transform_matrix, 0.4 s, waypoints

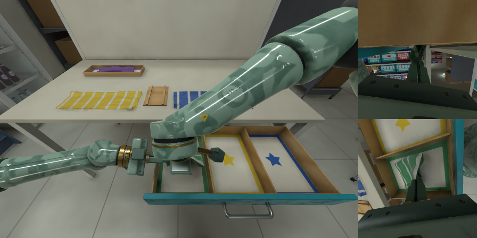R 419 -18 822, 29 -12 -95, -96 0 -29, 3. L 428 39 798, 6 -97 -23, 96 0 26, 5. Base. Head 0 46. Camera 234 0 1191, 70 0 -72, 0 -100 0
right matrix: -0.040 -0.956 0.290 0.419 -0.992 0.004 -0.124 -0.018 0.117 -0.293 -0.949 0.822; gripper: 0.003
left matrix: 0.257 0.965 0.059 0.428 0.239 -0.004 -0.971 0.039 -0.936 0.264 -0.232 0.798; gripper: 0.005
base: 0.000 0.000 0.000
head: -0.001 0.797

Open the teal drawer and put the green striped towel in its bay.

right matrix: -0.042 -0.948 0.316 0.404 -0.992 0.003 -0.124 -0.017 0.116 -0.319 -0.941 0.799; gripper: 0.000
left matrix: 0.280 0.958 0.064 0.414 0.239 -0.005 -0.971 0.041 -0.930 0.287 -0.230 0.775; gripper: 0.006
